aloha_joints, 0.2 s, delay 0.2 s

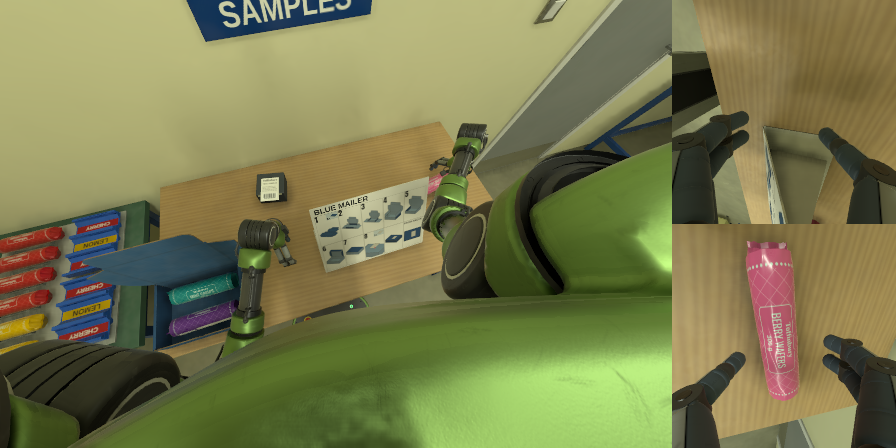R joints 43 31 63 -19 -106 -59, 498 -611 102, 30 7 -95, 93 20 31, 85, tips 0 -52 145, 12 51 147, -12 50 146. L joints -24 -13 126 -3 -83 -156, 361 68 143, -21 -15 -96, 98 -6 -21, 76, tips 0 47 145, 12 -46 146, -12 -46 147. Torso joints 710. Base. Camera 90 -20 892, 39 -12 -91, -30 -95 0
[-0.415, -0.232, 2.191, -0.048, -1.450, -2.716, 0.61, 0.000, 0.047, 0.145, 0.012, -0.046, 0.146, -0.012, -0.046, 0.147, 0.755, 0.543, 1.099, -0.327, -1.856, -1.027, 0.67, 0.000, -0.052, 0.145, 0.012, 0.051, 0.147, -0.012, 0.050, 0.146, 0.710, 0.000, 0.000, 0.000]

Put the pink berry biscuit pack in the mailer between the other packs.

[-0.416, -0.232, 2.191, -0.048, -1.450, -2.716, 0.61, 0.000, 0.047, 0.145, 0.012, -0.046, 0.146, -0.012, -0.047, 0.147, 0.741, 0.581, 0.882, -0.306, -1.688, -0.949, 0.60, 0.000, -0.047, 0.145, 0.012, 0.048, 0.147, -0.012, 0.046, 0.146, 0.710, 0.000, 0.000, 0.000]
